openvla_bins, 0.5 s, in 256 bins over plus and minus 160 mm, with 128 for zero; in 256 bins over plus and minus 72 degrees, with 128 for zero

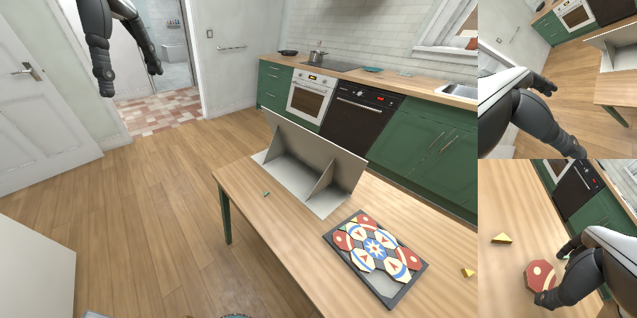R 724 319 386, 0 75 66, 37 -62 70, 45, tips 15 6 124, 15 88 125, 6 43 74. L -170 -135 260, 0 74 67, -19 66 -73, 96, tips 15 12 123, 21 -106 124, 4 -106 125. Base. Camera 541, 0 -75 -67

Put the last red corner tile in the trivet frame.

128 142 142 128 128 128 119 128 128 128 128 127 128 128 128 128 128 128 128 128 128 128 255 128 128 128 128 128 128 128 128 128 128 128 128
